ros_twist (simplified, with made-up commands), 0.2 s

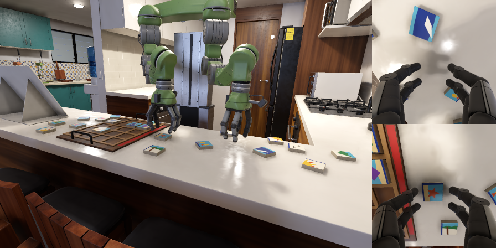R 480 144 1007, 0 -1 -100, 0 100 -1, 61, tips 18 -38 147, 18 38 147, -18 38 146, -18 -38 146. L 440 415 1011, 0 -1 -100, 96 -28 0, 53, tips 19 35 147, 18 -35 146, -18 -34 147, -18 34 147. Base. Camera 1122 546 1225, -87 -42 -26, -44 90 2

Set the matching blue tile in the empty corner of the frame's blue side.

right_twist: {linear: {x: -0.003, y: -0.001, z: -0.003}, angular: {x: 0.00, y: 0.00, z: 0.00}}
right_gripper: {position: 0.061}
right_thumb: {thumb_x: 0.000, thumb_y: 0.000, thumb_z: 0.000}
right_index: {index_x: 0.000, index_y: 0.000, index_z: 0.000}
right_middle: {middle_x: 0.000, middle_y: 0.000, middle_z: 0.000}
right_ring: {ring_x: 0.000, ring_y: 0.000, ring_z: 0.000}
left_twist: {linear: {x: 0.001, y: 0.254, z: 0.002}, angular: {x: 0.03, y: 0.02, z: -0.80}}
left_gripper: {position: 0.054}
left_thumb: {thumb_x: 0.000, thumb_y: 0.000, thumb_z: 0.000}
left_index: {index_x: 0.000, index_y: 0.000, index_z: 0.000}
left_middle: {middle_x: 0.000, middle_y: 0.000, middle_z: 0.000}
left_ring: {ring_x: 0.000, ring_y: 0.000, ring_z: 0.000}
cmd_vel: {linear: {x: 0.000, y: 0.000}, angular: {z: 0.00}}
